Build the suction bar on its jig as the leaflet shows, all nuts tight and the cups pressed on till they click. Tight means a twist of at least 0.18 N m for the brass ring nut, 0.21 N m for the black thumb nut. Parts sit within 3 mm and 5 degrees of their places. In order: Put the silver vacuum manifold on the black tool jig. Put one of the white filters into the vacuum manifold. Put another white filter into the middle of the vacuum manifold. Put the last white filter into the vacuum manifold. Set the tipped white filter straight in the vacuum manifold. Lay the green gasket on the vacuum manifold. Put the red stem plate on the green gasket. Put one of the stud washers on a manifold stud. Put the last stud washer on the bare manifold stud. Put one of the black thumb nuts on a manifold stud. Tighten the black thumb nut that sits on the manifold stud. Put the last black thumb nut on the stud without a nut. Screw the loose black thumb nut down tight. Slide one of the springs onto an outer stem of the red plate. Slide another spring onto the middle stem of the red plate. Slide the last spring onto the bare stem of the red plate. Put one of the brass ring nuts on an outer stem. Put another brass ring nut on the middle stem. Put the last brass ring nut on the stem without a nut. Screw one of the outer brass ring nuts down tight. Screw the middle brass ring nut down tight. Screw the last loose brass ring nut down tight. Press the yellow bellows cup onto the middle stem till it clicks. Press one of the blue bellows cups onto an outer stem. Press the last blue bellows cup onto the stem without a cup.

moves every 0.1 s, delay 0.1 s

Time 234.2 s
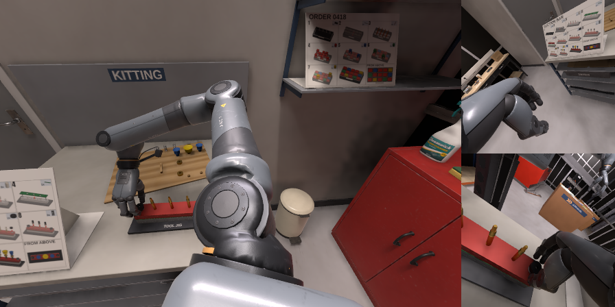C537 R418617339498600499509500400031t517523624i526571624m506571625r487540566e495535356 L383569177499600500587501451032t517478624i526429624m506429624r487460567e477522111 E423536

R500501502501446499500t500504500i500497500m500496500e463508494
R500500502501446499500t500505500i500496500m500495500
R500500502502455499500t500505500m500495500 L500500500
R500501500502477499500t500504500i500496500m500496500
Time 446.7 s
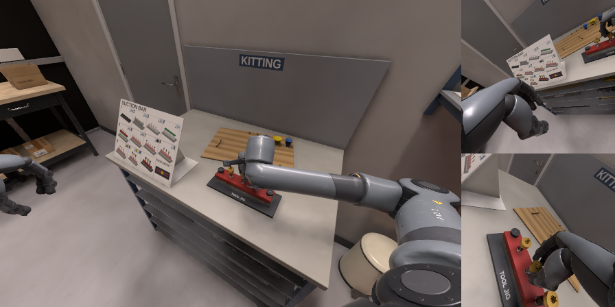C539 R510612364499600500495500600023t517526624i525565625m506566624r487540567e596574304 L396568304500600501500501400032t517478624i526429624m506429624r487460567e385521190 E483538

R499499502500541500500t503526490i499489496m500490495r500500497
R500498502500533500500t502513497i500495499m500495498r500500499e470511515
Rt501499501i500501501m500500501r500500502
Rt501498500i500502500m500501500
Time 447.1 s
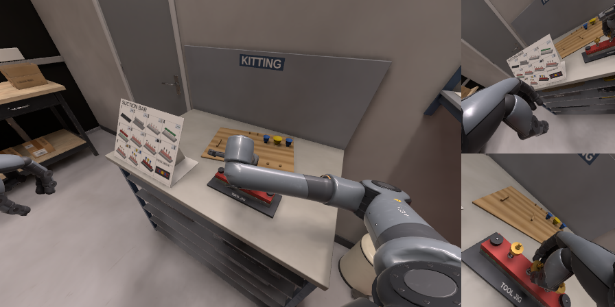C539 R510612364498600500547501588018t515529623i525563624m506565623r487540563e583581311 L395568304500600501500501400032t517478624i526429624m506429624r487460567e385521189 E483538

Rt502498500i500503500m500502500 L501500500
Rt501498500i500503500m500502500
R500500500t501498500i500503500m500503500
Rt500498500i500503500m500503500
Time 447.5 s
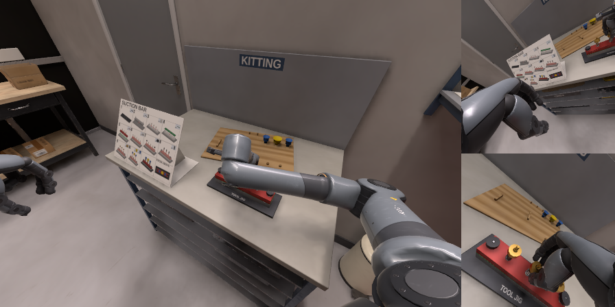C539 R510611364499600500549501587025t516525624i525566624m506567624r487540566e582581311 L395568304500600501500501400032t517478624i526429624m506429624r487460567e385521190 E483538

Ri500503500
Rt500499500i500503500m500502500
Rr500500501
R500501500500487500500
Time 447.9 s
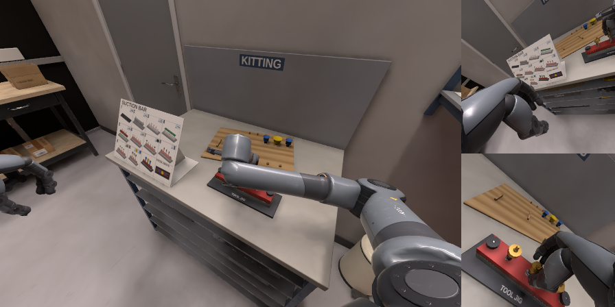C539 R510611364499600500549501587029t516523624i526570624m506570624r487540566e582581311 L395568304500600501500501400032t517478624i526429624m506429624r487460567e385521190 E483538

R500501499500465500500m500501501
R501500498500450500500
R501499498500445500500e542473475
R501500498500444501500
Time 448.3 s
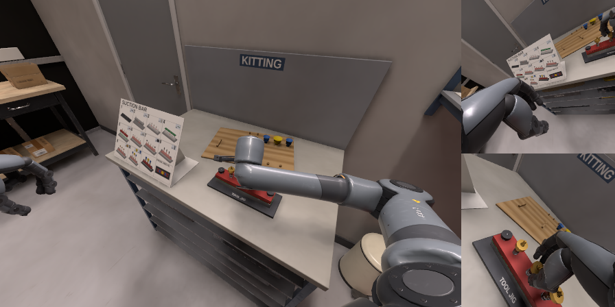C539 R510612364500600499507501600031t516523624i526571624m506571625r487540567e593576306 L396568304500600501500501400032t517478624i526429624m506429624r487460567e385521189 E483538

R500500499500445501500
R500499500500447501500e517467490
R501499500500450502500
R502499500500457502500
